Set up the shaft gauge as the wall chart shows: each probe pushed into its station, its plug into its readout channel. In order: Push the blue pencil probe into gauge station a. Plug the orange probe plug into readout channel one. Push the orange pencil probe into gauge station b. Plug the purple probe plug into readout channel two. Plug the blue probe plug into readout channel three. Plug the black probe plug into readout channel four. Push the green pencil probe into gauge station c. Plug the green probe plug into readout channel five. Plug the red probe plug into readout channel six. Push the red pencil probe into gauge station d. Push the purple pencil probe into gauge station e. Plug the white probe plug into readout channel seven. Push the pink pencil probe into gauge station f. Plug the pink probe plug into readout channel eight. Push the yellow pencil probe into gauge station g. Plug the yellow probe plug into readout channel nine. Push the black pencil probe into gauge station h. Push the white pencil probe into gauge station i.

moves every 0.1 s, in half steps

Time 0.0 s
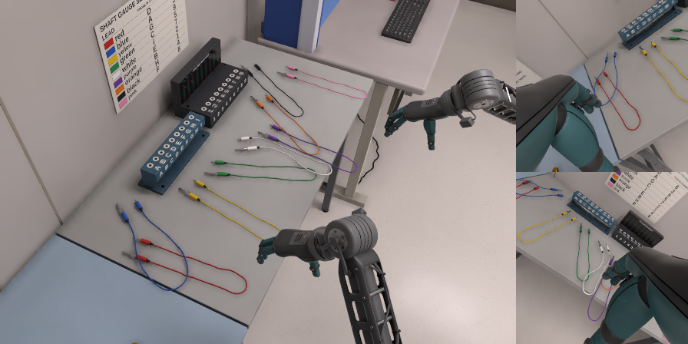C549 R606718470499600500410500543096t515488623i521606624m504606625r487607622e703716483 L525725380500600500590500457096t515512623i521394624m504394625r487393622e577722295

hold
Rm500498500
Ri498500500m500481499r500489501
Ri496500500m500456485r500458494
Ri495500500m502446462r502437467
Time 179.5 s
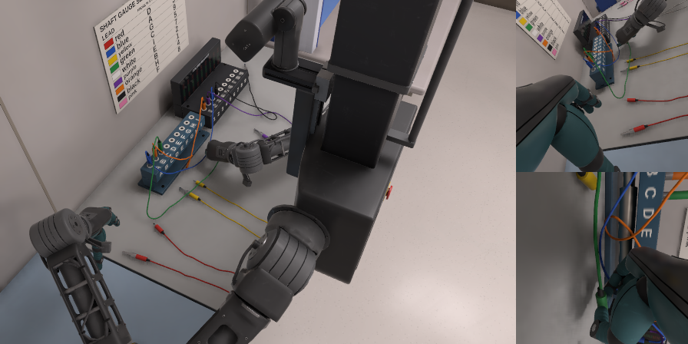C549 R478784517507562578400500509001t517534607i518557608m506544568r490540560e576750525 L421731393500600500491500400096t515512623i521394624m504394625r487393622e463724306

R508432523483504504500t501507496i501493496m500500497r500501497
R511430526472506506500m500500497
R513430527467506508500t501508496m500501498r500501499
R514432529464506509500t501510495i502491495m500501498
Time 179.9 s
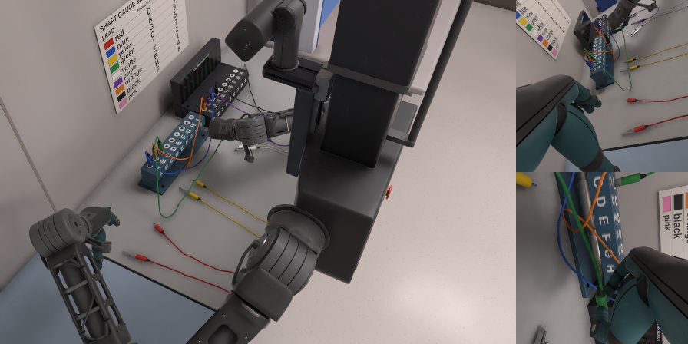C549 R480767522506576565401497513001t517534606i518557608m506544564r490542557e579742532 L421731393500600500491500400096t515512623i521394624m504394625r487393622e463724306

R513436537464506509500t501511494i502489494m500501499r500502499
R515440545465506507500t502513493i503488493
R515448553465506507500t502512493
R514458562464506509500t502513493
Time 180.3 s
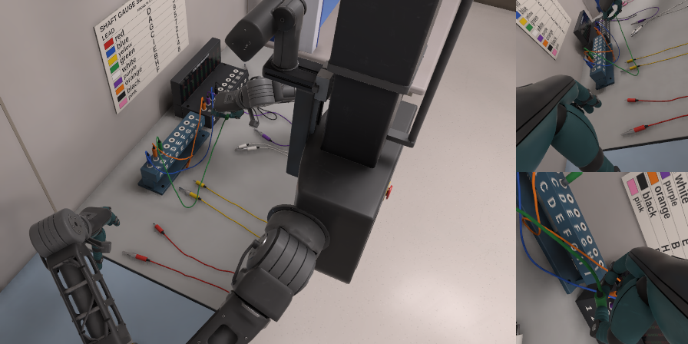C549 R483755531503591542402494518001t517535606i523556608m506545563r490543556e589729539 L421731393500600500491500400096t515512623i521394624m504394625r487393622e463724306

R514470568464508509500t502511494
R512478572464508509500t502506497i496493496
R509484575466506510500t502508496i496492494
R508486576466506510500t503510495i498490493
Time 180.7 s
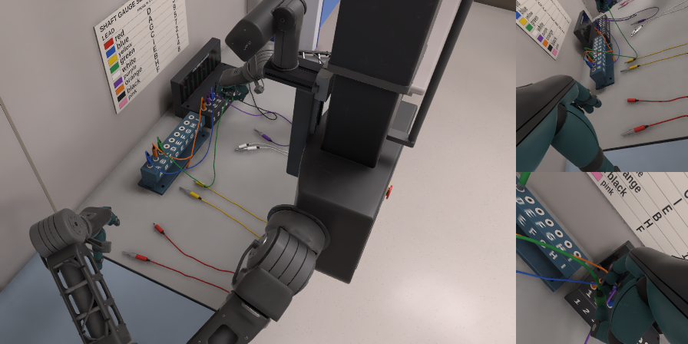C549 R485749545497599517403493525001t517534606i520557608m506545563r490543556e599718540 L421731393500600500491500400096t515512623i521394624m504394625r487393622e463724306

R510488577464508509500t503511494i501488493
R511490575464508509500t502513493i501487492
R511492575466506510500t502515492i498486491
R511492575466506510500t503515491i498486490
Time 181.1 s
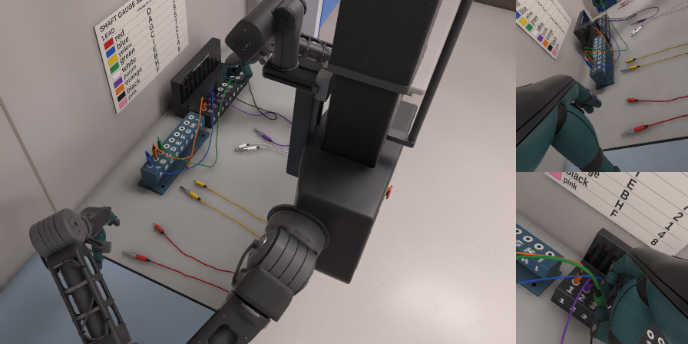C549 R487747561489599490405493532002t518534607i519557608m506545563r490543556e601722538 L421731393500600500491500400096t515512623i521394624m504394625r487393622e463724306

R506496576467506508500i503485490
R498504575467506508500
R484518567464506509500
R471532555464506509500t502515491i503487492
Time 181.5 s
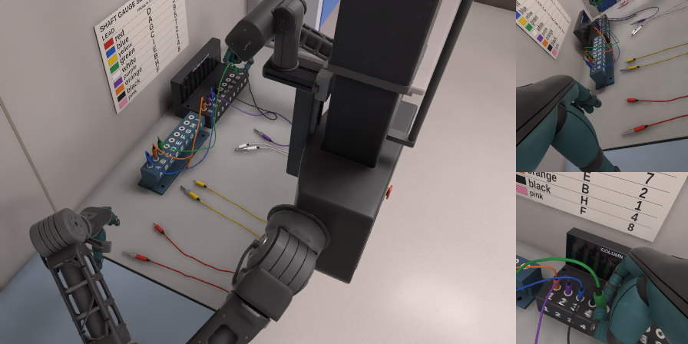C549 R487747576481592465407496538002t519534607i518557608m506545563r490543556e594723540 L421731393500600500491500400096t515512623i521394624m504394625r487393622e463724306

R459544538467508508500t501512492i502489493
R454552523468508509500t501511493i502490494
R456558513475504507500t501512493i502489493
R464558509486502503500t502514492i503488492
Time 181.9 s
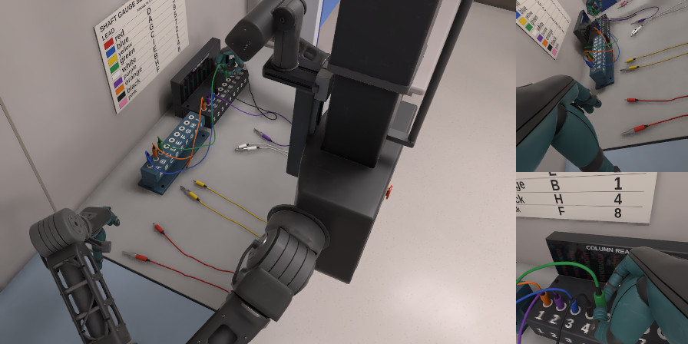C549 R477758581474579445409499542002t519534607i518557608m506545563r490543556e579730540 L421731393500600500491500400096t515512623i521394624m504394625r487393622e463724306

R474550507495502502500t501516491i503486491
R483540504t501516490
R493524501t501515491i503487492
Rt501510494i501491495
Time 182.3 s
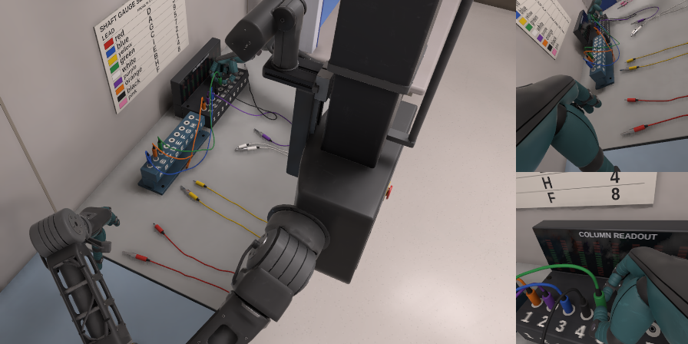C549 R473767582473578443410500543002t518534607i518557608m506545563r490543556e573734538 L421731393500600500491500400096t515512623i521394624m504394625r487393622e463724306

Rt501507496i501494497
Ri501494496
hold
hold
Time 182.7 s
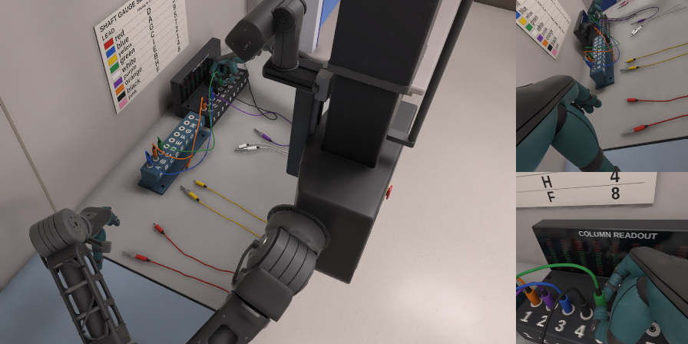C549 R473767582473578443410499543002t518534607i518557608m506545563r490543556e573734538 L421731393500600500491500400096t515512623i521394624m504394625r487393622e463724306

R499500502
R500504504497500503500
R500508506495500507500
R500510504495500507500
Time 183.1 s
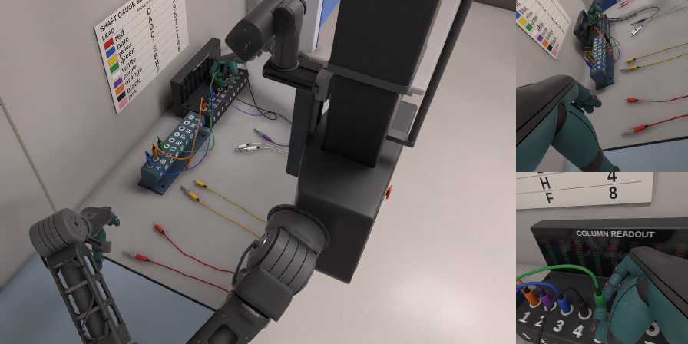C549 R473768583471576442410498543002t519534606i518557608m506545563r490543556e572734538 L421731393500600500491500400096t515512623i521394624m504394625r487393622e463724306

R499510502
R500508500
R500506500
R500504500
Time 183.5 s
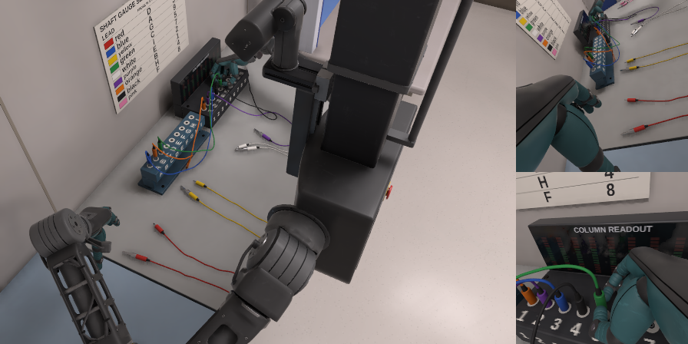C549 R473769583470575441410497543002t519534606i518557608m506545563r490543556e571735538 L421731393500600500491500400096t515512623i521394624m504394625r487393622e463724306

R500504500
R500506500
R500506500
R500508500
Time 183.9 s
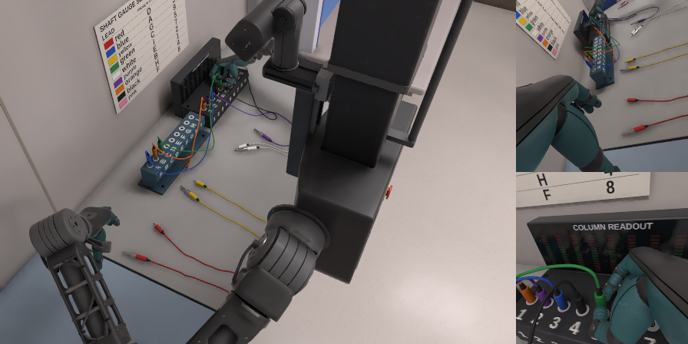C549 R473770583470575441410497543002t519534606i518557608m506545563r490543556e571736537 L421731393500600500491500400096t515512623i521394624m504394625r487393622e463724306

R500510500
R500512500t500509495i502492496
R501498498t499511494i502490495
hold
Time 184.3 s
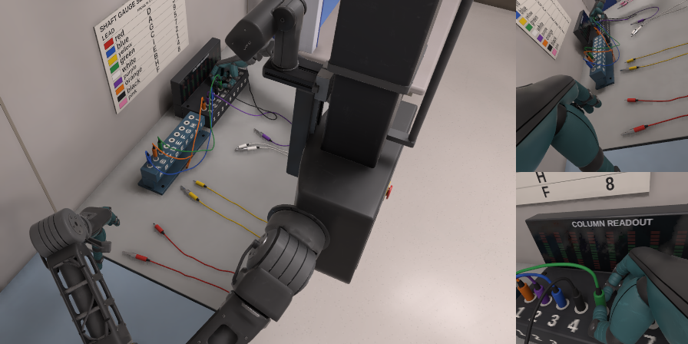C549 R473771583470575441410498543002t518534606i519557608m506545563r490543556e571736537 L421731393500600500491500400096t515512623i521394624m504394625r487393622e463724306

hold
Ri502489494
hold
R499498502
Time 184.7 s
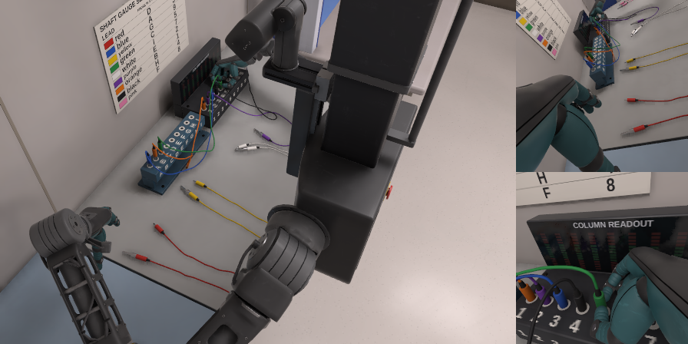C549 R473771583470575441410497543002t518534606i519557609m506545563r490543556e571736537 L421731393500600500491500400096t515512623i521394624m504394625r487393622e463724306

Rt502513493i502488493
R499500502t502515492i503485490
R499504502t502516491i502484489
R500510500t502515492i502485490
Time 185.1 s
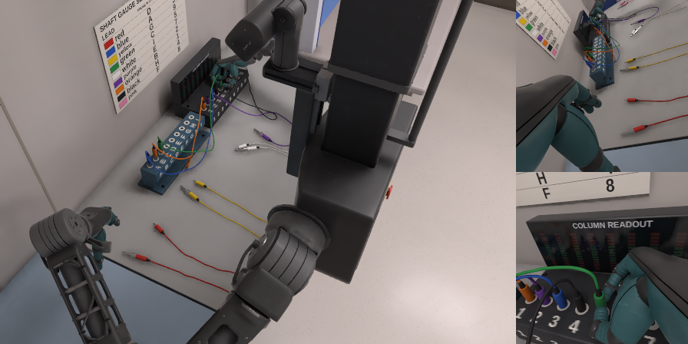C549 R473771583470575441410497543002t518534606i519557608m506545563r490543556e571736537 L421731393500600500491500400096t515512623i521394624m504394625r487393622e463724306

R501514498t501513493i503488492
R501518498t501514492i503486491
R501520498t501516491i503485490
R501522496
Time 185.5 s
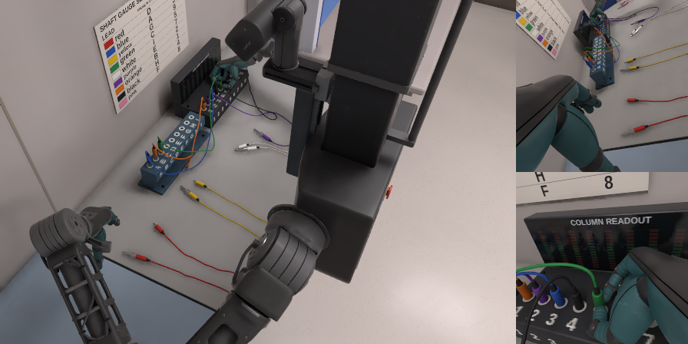C549 R473772584469575441410497543002t519534606i518556608m506545563r490543556e570736537 L421731393500600500491500400096t515512623i521394624m504394625r487393622e463724306

R502524494t500517491i503485490
R502526494
hold
hold
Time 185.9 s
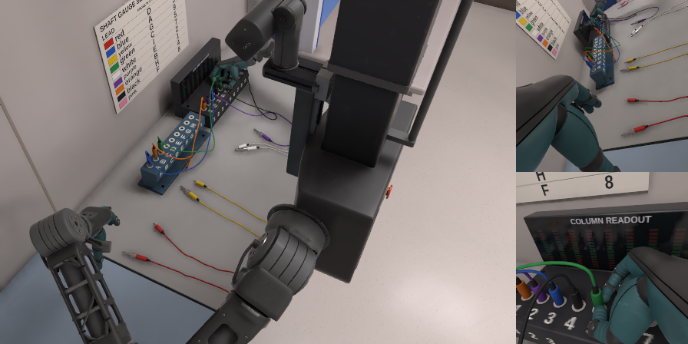C549 R473773584469575442410496543001t520534606i519556608m506545563r490543555e571736537 L421731393500600500491500400096t515512623i521394624m504394625r487393622e463724306

R504522495
R505518498t500513493i502488493
Rt500504498i501496498
Rt500499500i499501500
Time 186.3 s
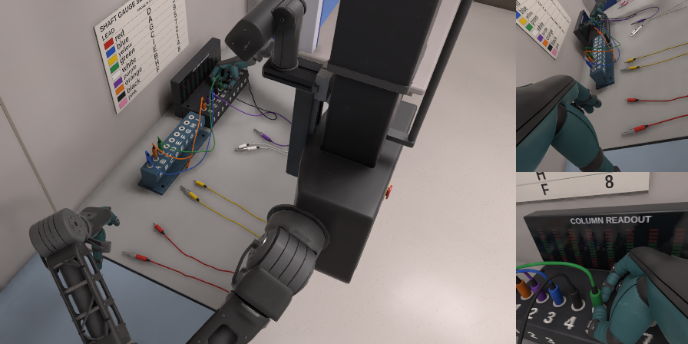C549 R473773584469576442410496543001t520534606i520556608m506545563r490543555e571736537 L420731393500600500491500400096t515512623i521394624m504394625r487393622e463724306

Rt500496500i499503499
Rt500494501i499506500
Rt499492501i499509500m500499505r501497503
Rt498497500m500498507r500498508
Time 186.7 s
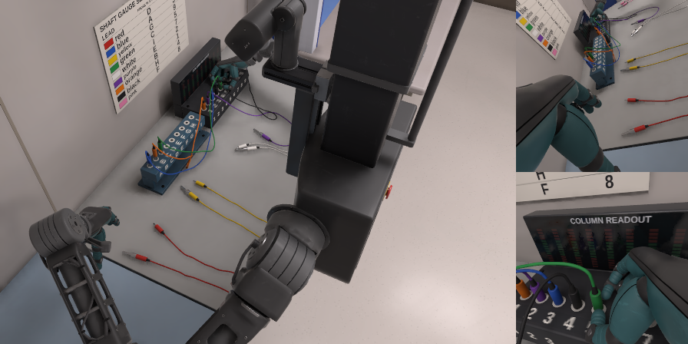C549 R473773584469576443410496543011t519527607i518562608m506544564r490542555e571736537 L420731393500600500491500400096t515512623i521394624m504394625r487393622e463724306

Rt498500499i499504500m500498507r500498508
R504514495t499502499m500500506r500500512
R503506493m500501504r500502510
R504496491m500501503r500502509
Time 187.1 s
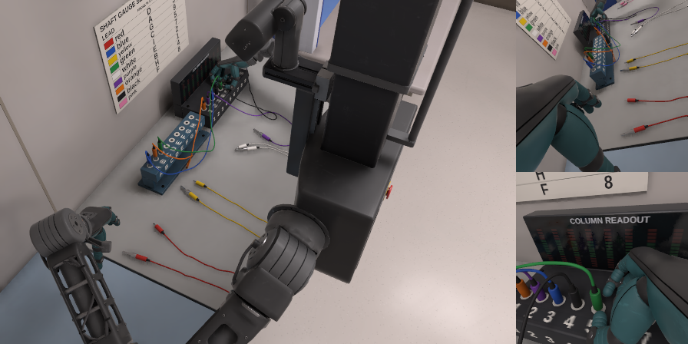C549 R474773584469576443410496543012t518527606i518566608m506543572r490539564e572736537 L421731393500600500491500400096t515512623i521394624m504394625r487393622e463724306

R503496493r500502506
R501496496
Rr500500497
Rr500499495
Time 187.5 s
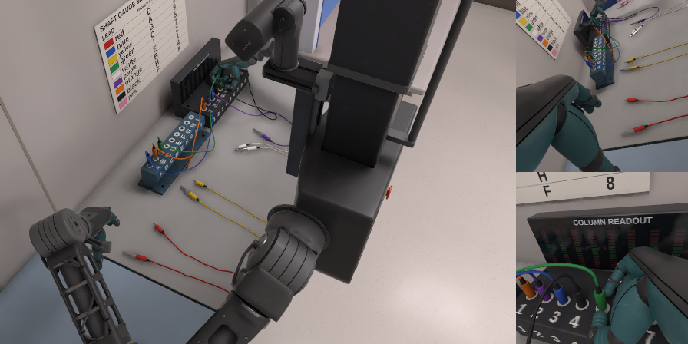C549 R474772583470575441410497543012t518528606i518566608m506544574r490541572e572736537 L421731393500600500491500400096t515512623i521394624m504394625r487393622e463724306

R500500500501500498500
R496492499504500495500
R494486498507500492500r500500499
R494490498507500494500
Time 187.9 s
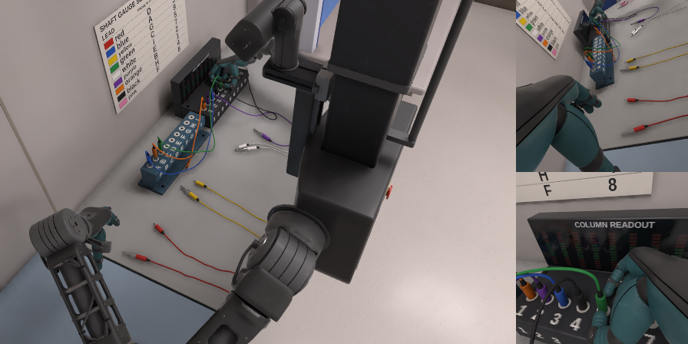C549 R474770583472578443410499543012t518528606i518566608m506544574r490540567e573735538 L421731393500600500491500400096t515512623i521394624m504394625r487393622e463724306

hold
R501500498
Rt500505500i501495500
hold
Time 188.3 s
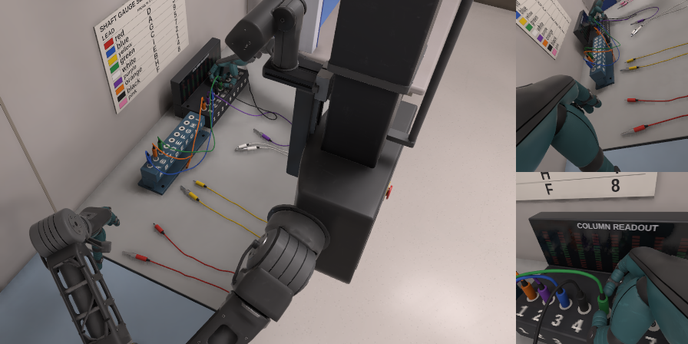C549 R474770583473579444410499543012t518528606i518566608m506544574r490540566e573735538 L421731393500600500491500400096t515512623i521394624m504394625r487393622e463724306

Ri500495500
Ri500495500
Rt500501500i500495500
Rt500502500i500500499
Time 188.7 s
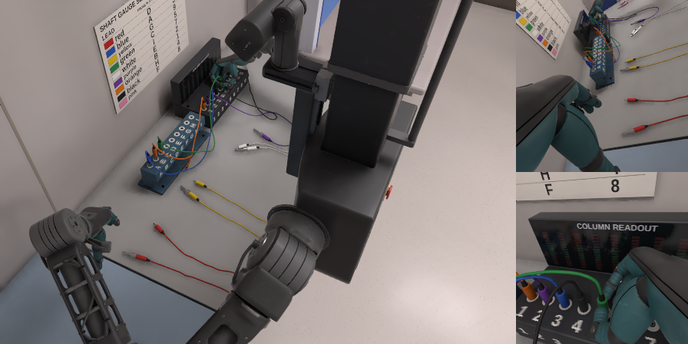C549 R474769583473579444410499543003t518533606i518559608m507544574r490540566e573735538 L421731393500600500491500400096t515512623i521394624m504394625r487393622e463724306

Rt500503500i500501499
Rt500501499i501496498
Rt501506497i502490496m500500498r500500497
Rt501509495i502487494m500500497
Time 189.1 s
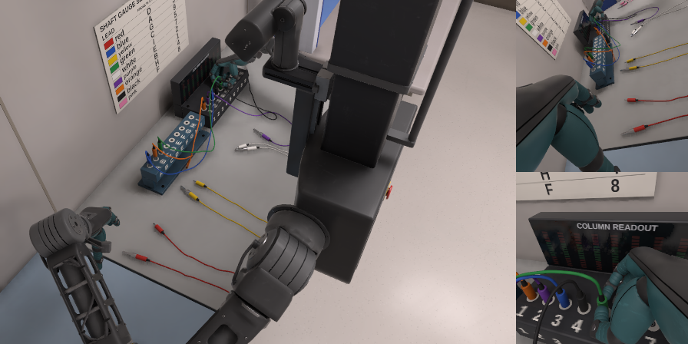C549 R474770583473579444410499543001t518534606i519559608m507544574r490540565e573735538 L421731393500600500491500400096t515512623i521394624m504394625r487393622e463724306

Rt501511494i502487493m500500497r500500497
Rm500500497r500500497
Rt502513492i503486491m500500497
Rt502514492i503485491m500500497r500500497
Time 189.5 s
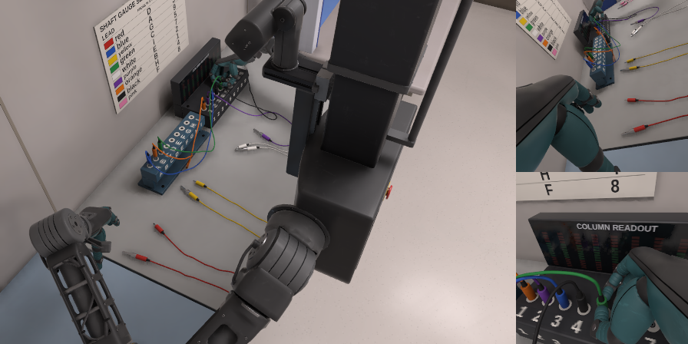C549 R473770583473579444410499543001t518535606i519558608m507544569r490540561e573735538 L421731393500600500491500400096t515512623i521394624m504394625r487393622e463724306

Rm500500497r500501497
Ri503484490m500500497
Rm500500497r500501497
hold
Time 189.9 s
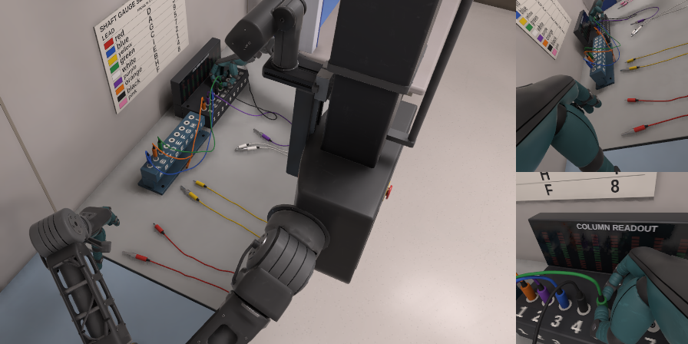C549 R473769583473579444410499543001t518535606i518558608m507544566r490541558e573735538 L420731393500600500491500400096t515512623i521394624m504394625r487393622e463724306

R503506499m500501498r500501498
R503512499
R503516499
R503520497
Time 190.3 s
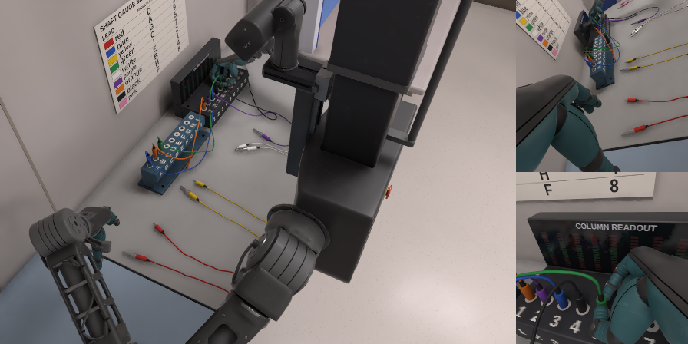C549 R473770583472579445410499543002t519534606i518558608m507545564r490542556e573735538 L420731393500600500491500400096t515512623i521394624m504394625r487393622e463724306

R504524495
R506526496
hold
hold
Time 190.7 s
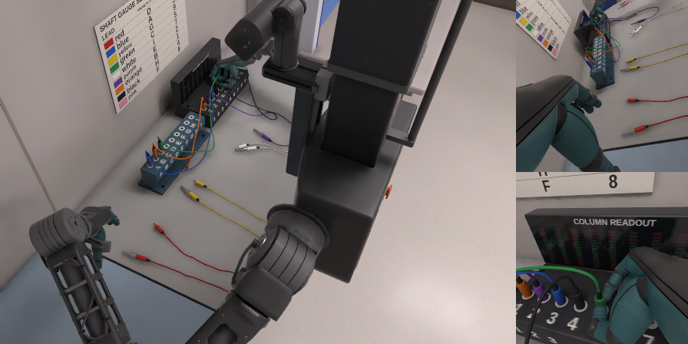C549 R473772583472579445410498543002t520534606i518558607m507545564r490542556e572736537 L420731393500600500491500400096t515512623i521394624m504394625r487393622e463724306

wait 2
R505516493t499511495i502489494m500500499r500501500
Rt500504498i501496498r500501500
Rt500499500i500501500m500500501r500499500
R503514493t500496501i499503500m500500501r500499500
Rt500494501i499504500
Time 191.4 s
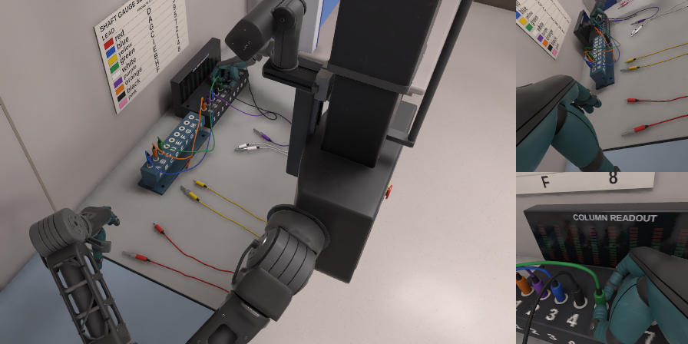C549 R474773583473579445410499543004t520533606i518560607m507545564r490542556e572736537 L421731393500600500491500400096t515512623i521394624m504394625r487393622e463724306

Rt499494501i499507500m500499504r500500504
Rt498497500i499507500m500499507r500499505
Ri499503500m500499507r500499510
R502502501m500500506r500499509
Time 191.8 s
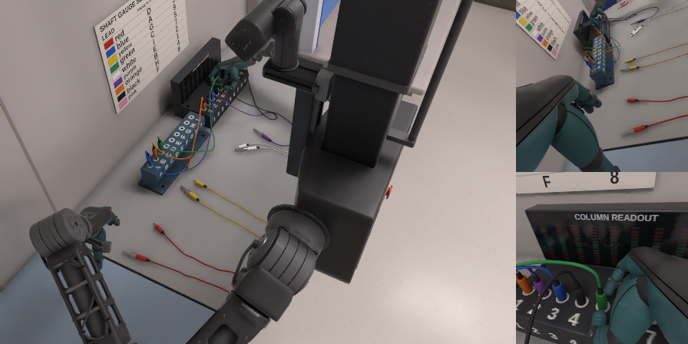C549 R474773583473579445410499543012t518528606i517567607m507543570r490540561e573736537 L421731393500600500491500400096t515512623i521394624m504394625r487393622e463724306

R508492512i500499500r500500509
R514476525
R523450535502498501500r500500502
R534432533506496500500r500500497
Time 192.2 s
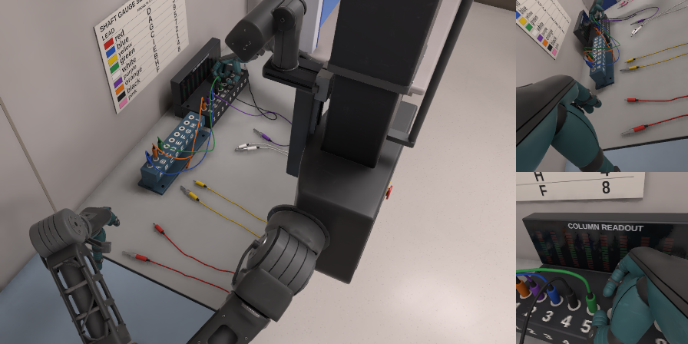C549 R477767587473579445410499543011t518528606i517566607m507544574r490540570e573733539 L421731393500600500491500400096t515512623i521394624m504394625r487393622e463724306

R543418515514490503500
R547412491522486504500
R538418459524484505500
R522430433523482507500
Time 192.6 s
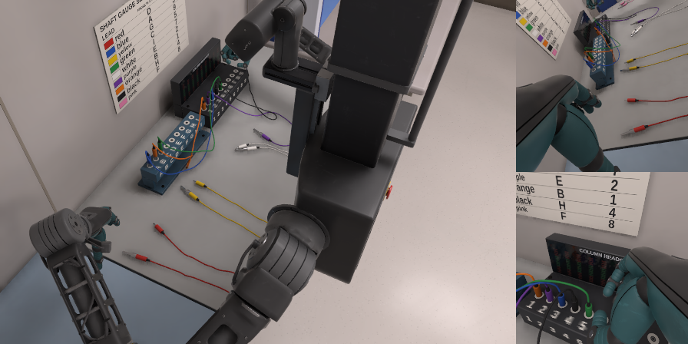C549 R486749586475586455406490533011t518528606i517566607m507544574r490540567e585727541 L421731393500600500491500400096t515512623i521394624m504394625r487393622e463724306

R500460414525482508500
R479488401525482508500
R467502394523482507500
R465506393526482506500
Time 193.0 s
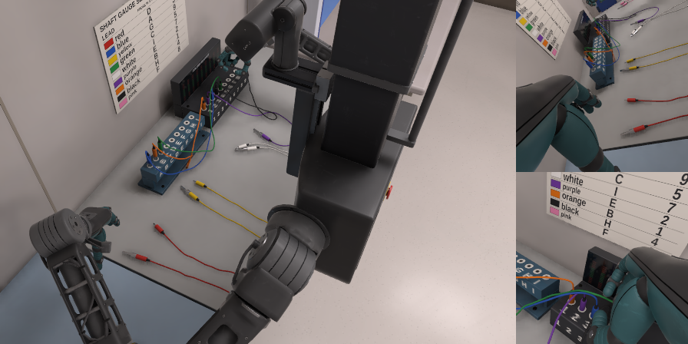C549 R484744569476591467404482520011t518528606i517566607m507544574r490540567e594729537 L421731393500600500491500400096t515512623i521394624m504394625r487393622e463724306

R466508396526482506500e513508490
R466508396525482508500e507506492
R466506396525482508500e501506496
R466508396525484508500
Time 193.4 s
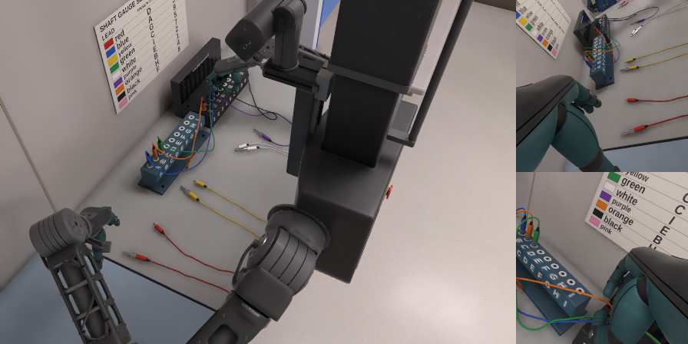C549 R475746543475596485403474500011t518528606i517566607m507544574r490540567e595730535 L421731393500600500491500400096t515512623i521394624m504394625r487393622e463724306

R466508396525484508500
R467506394525482508500
R466506396525482508500
R466508396525482508500
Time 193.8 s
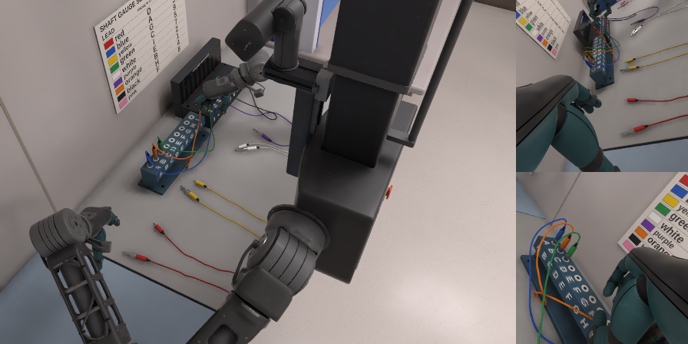C549 R467748521471596501406471482011t518528606i517566607m507544574r490540567e590733536 L421731393500600500491500400096t515512623i521394624m504394625r487393622e463724306

R466508396525482508500
R466508396525484508500
R466508396525484508500
R466508396525482508500
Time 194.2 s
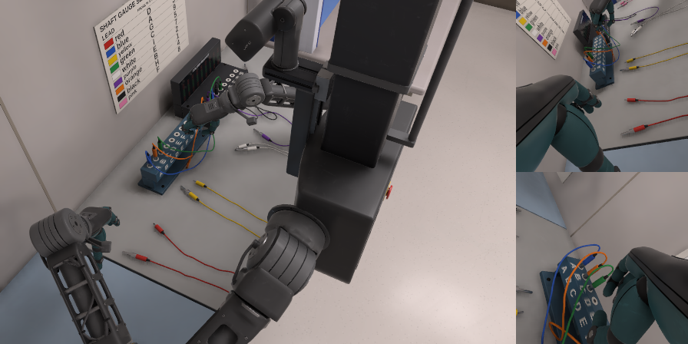C549 R461750501466593513410471467011t518528606i517566607m507544574r490540567e576742532 L421731393500600500491500400096t515512623i521394624m504394625r487393622e463724306

R466508396526482506500
R468508397526484506500
R468508397525484508500
R468510397525482508500
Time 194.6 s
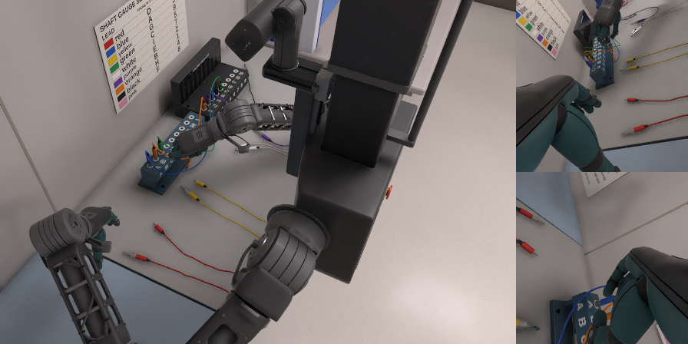C549 R453751479459587526417476451011t518528606i517566607m507544574r490540567e560751522 L421731393500600500491500400096t515512623i521394624m504394625r487393622e463724306

R468510397526482506500
R466508396526482506500
R466512396525482508500
R468520401525482508500
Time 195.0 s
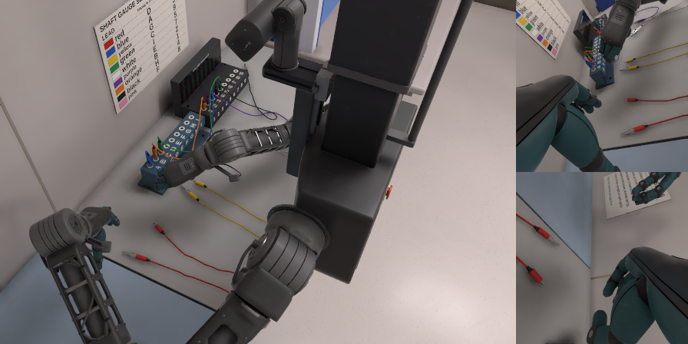C549 R444754453449577538427484434011t518528606i517566607m507544574r490540567e543756510 L420731393500600500491500400096t515512623i521394624m504394625r487393622e463724306

R470546419525484508500
R471572443525484508500
R481582473524484505500
R489580496520486504500
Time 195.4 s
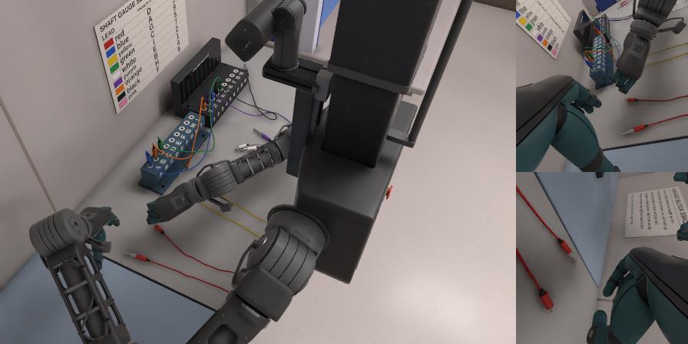C549 R438765441442568545435493425011t518528606i517566607m507544574r490540567e538757503 L421731393500600500491500400096t515512623i521394624m504394625r487393622e463724306

R493568506514488503500
R495548507509492504500
R497524503506496502500
hold
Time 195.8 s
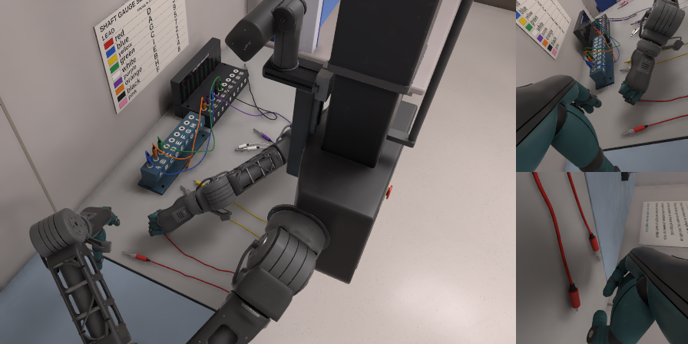C549 R436778442437561547440500420011t518528606i517566607m507544574r490540567e540758505 L421731393500600500491500400096t515512623i521394624m504394625r487393622e463724306

R500502500
hold
hold
hold
R500498500e507506492
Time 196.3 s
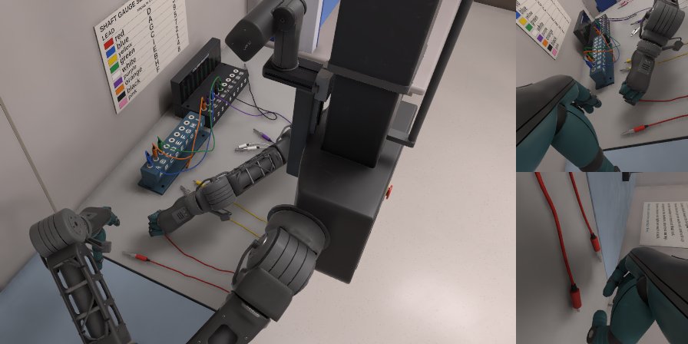C549 R436778442437561547441500420011t518528606i517566607m507544574r490540567e540758505 L421731393500600500491500400096t515512623i521394624m504394625r487393622e463724306

Re520518478
Re529526466
Re531528461
Re522520472
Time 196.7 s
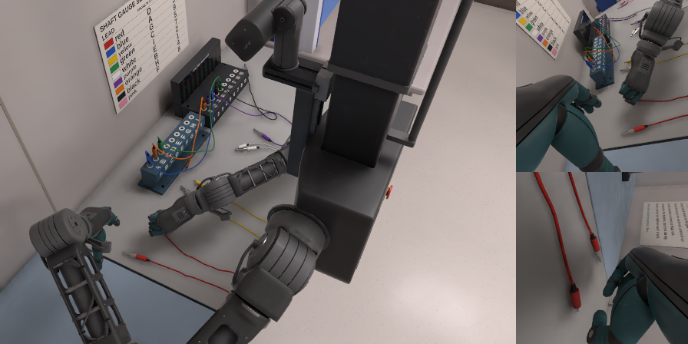C549 R437778442437562547441500420011t518528606i517566607m507544574r490540567e545762498 L421731393500600500491500400096t515512623i521394624m504394625r487393622e463724306

hold
hold
hold
hold
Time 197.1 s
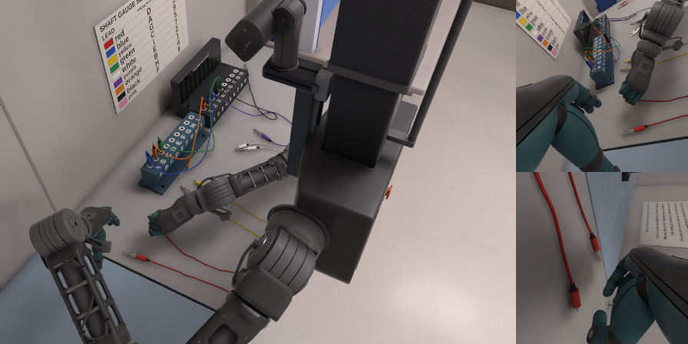C549 R436778442437561547441500420011t518528606i517566607m507544574r490540567e546763497 L421731393500600500491500400096t515512623i521394624m504394625r487393622e463724306

R496506499500506500500
R494514500500514500500
R493520497500518500500
R493524497500518500500
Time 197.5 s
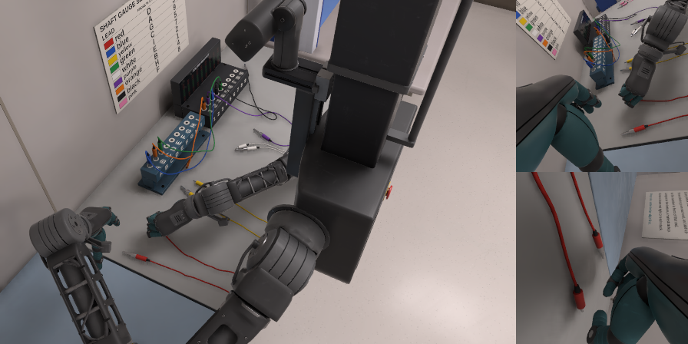C549 R436780442441562552434500425011t518528606i517566607m507544574r490540567e546765492 L421731393500600500491500400096t515512623i521394624m504394625r487393622e463724306

R494528498499514502500
R496532499
R500532500500502500500
R500524500
